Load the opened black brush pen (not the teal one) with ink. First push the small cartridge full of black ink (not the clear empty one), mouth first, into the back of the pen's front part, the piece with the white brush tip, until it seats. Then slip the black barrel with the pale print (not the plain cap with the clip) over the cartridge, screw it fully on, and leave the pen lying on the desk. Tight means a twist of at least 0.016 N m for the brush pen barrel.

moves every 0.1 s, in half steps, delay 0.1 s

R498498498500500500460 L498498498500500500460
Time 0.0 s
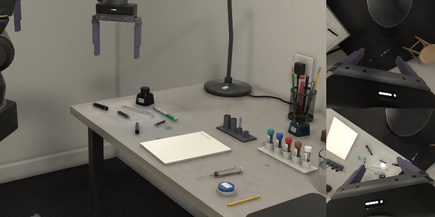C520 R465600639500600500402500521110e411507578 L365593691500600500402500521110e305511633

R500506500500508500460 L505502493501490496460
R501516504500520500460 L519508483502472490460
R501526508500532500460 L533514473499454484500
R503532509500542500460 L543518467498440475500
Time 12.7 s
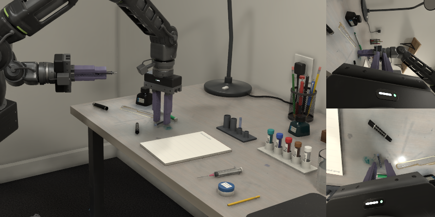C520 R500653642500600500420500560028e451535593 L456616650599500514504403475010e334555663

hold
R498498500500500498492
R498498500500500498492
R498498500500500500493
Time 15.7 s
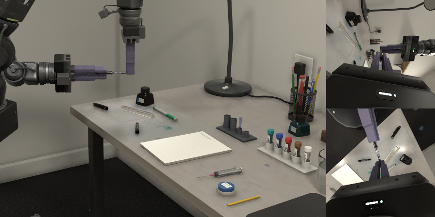C520 R474616652501600500486500599006e428515589 L456616650599500514504403475010e334555663

R491498496
R490498498
R488498498
R486498498
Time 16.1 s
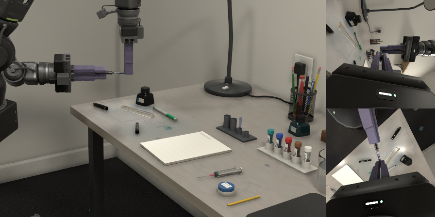C520 R472616652501600500486500599006e427514588 L456616650599500514504403475010e334555663

R490498498
hold
hold
R490498498
R484498497
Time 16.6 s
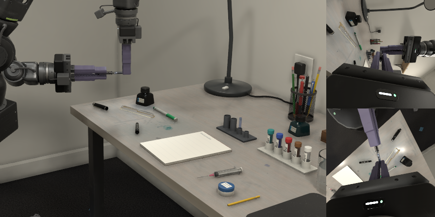C520 R471616652501600500486500599006e426514588 L456616650599501514504403475010e334555663

R480498496
R478498496
R476498496
R476498498
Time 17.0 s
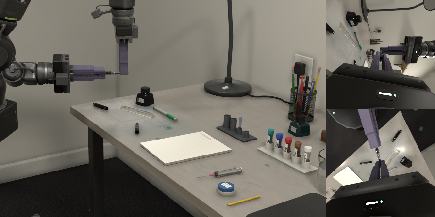C520 R469616651502600500486500599006e425513587 L455616649599500514504403475010e334555664

R480498498
hold
R490500498
R498500500
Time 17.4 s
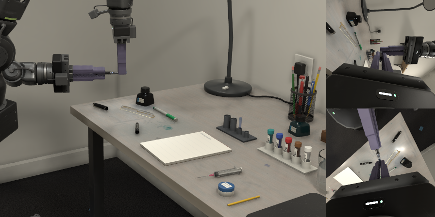C520 R468616651503600500486500599006e424512586 L455616649599500514504403475010e334555664

R506498501
R508498499
R506498499
hold
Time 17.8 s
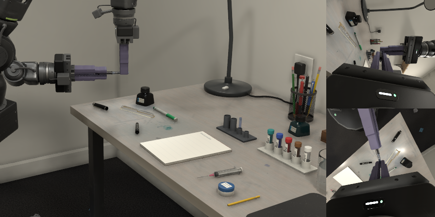C520 R470616651500600500486500599006e426513588 L457616650599501514504403475010e334555663

hold
R500498498500500498522
hold
hold
hold
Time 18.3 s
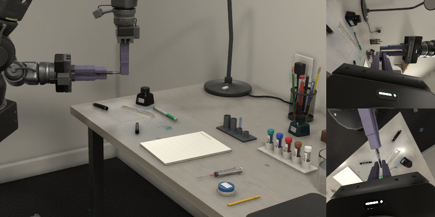C520 R470616651501600500486500599017e426513588 L456616650599500514504403475010e334555663

hold
hold
R502498500
R524496502
R546496502500498500500
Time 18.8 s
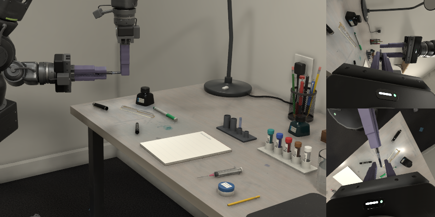C520 R470616652501600500486500599028e426513588 L456616650599500514504403475010e334555663

R560506493500488500500
R560518480500474500500e536522504
R538528470500456500500
R511534461500444500500
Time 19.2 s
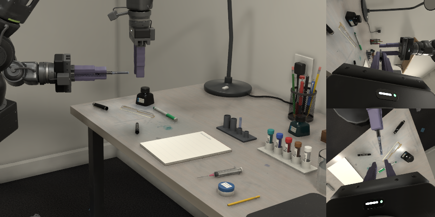C520 R483618650500600500476500597028e433517590 L456616650599501514504403475010e334555663

R495534462500438498500
R492532464498438498500
R490530464498438500500
R490530466498438500500
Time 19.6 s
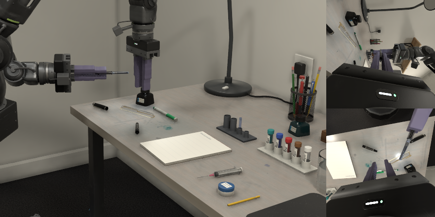C520 R484626642501600499435501576028e433518588 L456616650599500514504403475010e334555663

R492530466498438500500
R492530464498438502500
R490532464498436502500
R489534461500438500500
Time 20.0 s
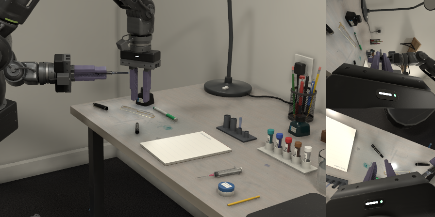C520 R483634635501600498407501537028e433517586 L456616650599500514504403475010e334555663

R488532463500448500500
R492526468498462500500
R495514481498480500500
R497502493500494500500
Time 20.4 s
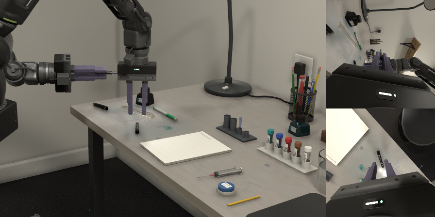C520 R481641627501600498400501498028e433517585 L456616650599500514504403475010e334555663

hold
R498498500500500500500
R498500500
R498512498
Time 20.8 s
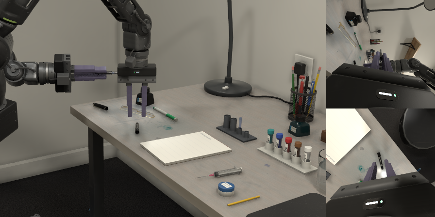C520 R481642626501600498400501495028e433518585 L456616650599500514504403475010e334555663

R498526498
R498532498500502502500
R501532496
R501526496
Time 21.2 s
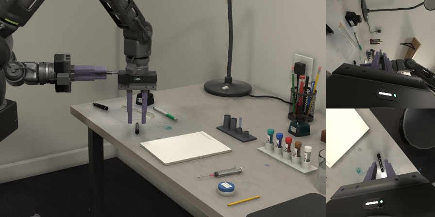C520 R481648626500600497400500495028e437520586 L456616650599501514504403475010e334555663

R498518498
R498512500
R498508500500500498492
R498504498
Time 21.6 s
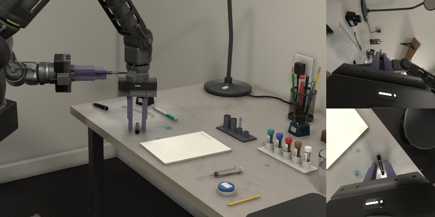C520 R481652626500600497400500495028e440522586 L456616650599500514504403475010e334555663

R498500498500500500500
R498500498500500500492
R498498498500500500492
R498498500500500500494
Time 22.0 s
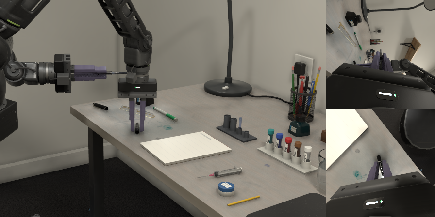C520 R481653626500600497400500495012e440523587 L456616650599500514504403475010e334555663

R498498500500500500495
hold
hold
R498486498
R498474500500502500500
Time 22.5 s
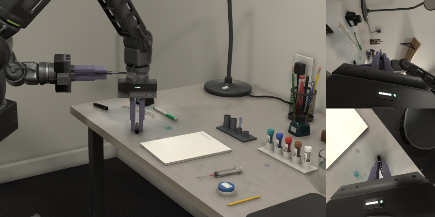C520 R481653626500600497400500495012e440523587 L456616650599500514504403475010e334555663

R498454502500518500500
R501438504500536498500
R504436513500552498500
R508442524502564500500
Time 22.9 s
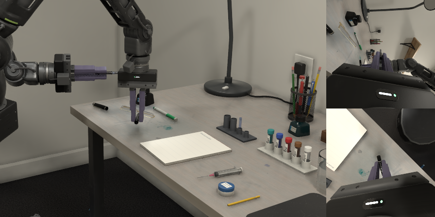C520 R482644626501600497400501510012e435519585 L456616650599500514504403475010e334555663

R510450532502568500500
R513458539500570500500
R515462541500570500500
R515466543502570498500e513510508
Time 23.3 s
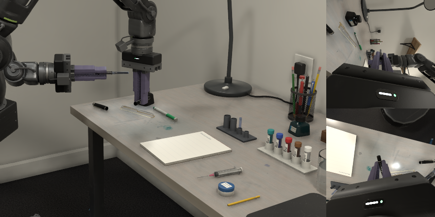C520 R484632633500600498418501558012e433517587 L456616650599500514504403475010e334555663

R516466546502570498500
R518462548502570498500
R514458557502564498500
R510454559500554498500
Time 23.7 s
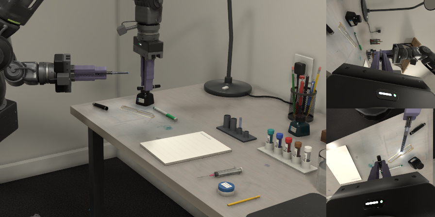C520 R488625644499600499460500592012e435519590 L456616650599500514504403475010e334555663

R486464542500534500500
R464478522
R462488505
R474494497
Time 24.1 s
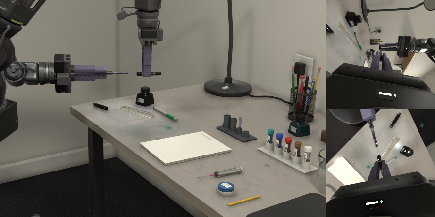C520 R486617654500600499486500599012e435519593 L456616650599500514504403475010e334555663

R486498498
R494498499
hold
hold
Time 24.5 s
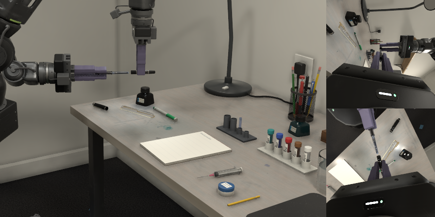C520 R482617653500600500486500599012e433518592 L456616650599500514504403475010e334555663

R492500497
R487500496
R481498494
R474498495
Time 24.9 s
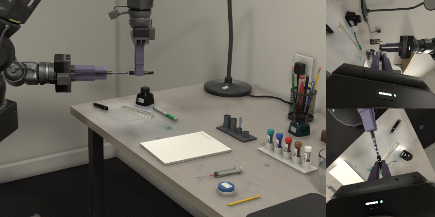C520 R481617653500600500486500599012e432518591 L456616650599500514504403475010e334555663

R472496495
R472496495
R474498497
R478498498
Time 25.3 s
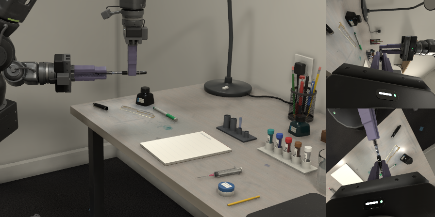C520 R475617652500600500486500599012e429515590 L456616650599500514504403475010e334555663

R484498497
R490498498
hold
hold
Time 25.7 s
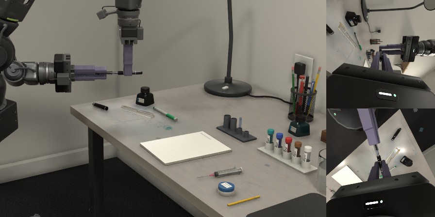C520 R472617652500600500486500599012e428514589 L456616650599500514504403475010e334555663

hold
R496496497
R495496495
R492496497
R490498498
R488498498
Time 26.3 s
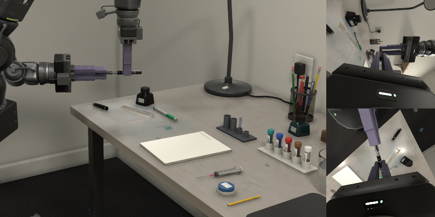C520 R472617651500600500486500599012e427514588 L456616650599500514504403475010e334555663

R484498497
R482498497
R482498497
hold
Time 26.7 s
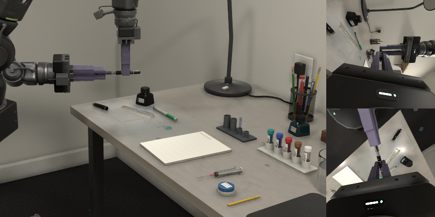C520 R471617651502600500486500599012e426513588 L455616649599500514504403475010e334555664

hold
R496498499
R506498501
R510500500
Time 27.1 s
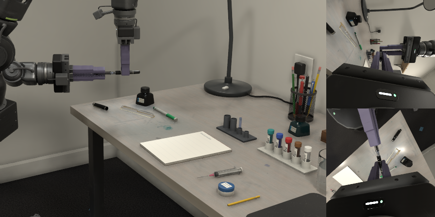C520 R471617651501600500486500599012e426513588 L455616650599500514504403475010e334555664

R510498500
hold
R496498499500500498500
hold
